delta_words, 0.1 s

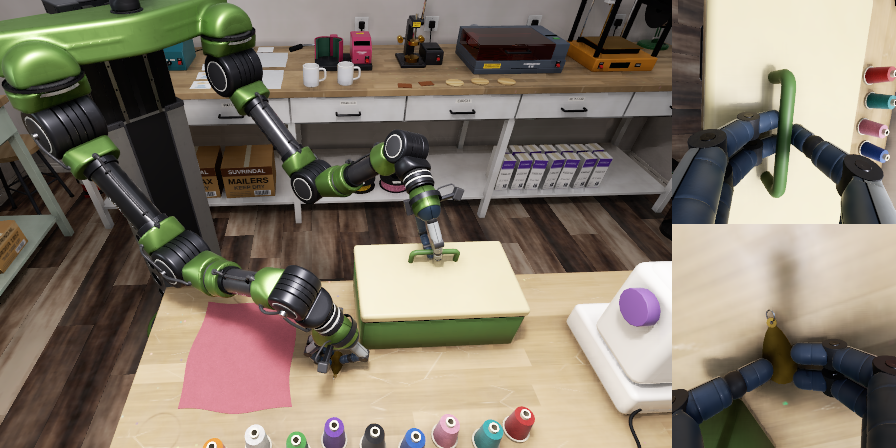R 2 770 458, 1 100 7, -98 0 20, 14, tips 0 -17 128, 12 14 129, -12 14 130. L 218 610 621, 28 89 -35, 5 -38 -92, 2, tips 0 11 145, 12 -11 147, -12 -7 146. Camera 775, 0 65 76, 100 0 0

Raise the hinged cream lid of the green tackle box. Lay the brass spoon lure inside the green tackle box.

R up 22 near 1 tipnear 1 tipright 1 close 3t500502500i500499500m500498500 L right 1 up 26 near 13 tipaway 7 close 2t500491497i500511496m500506497
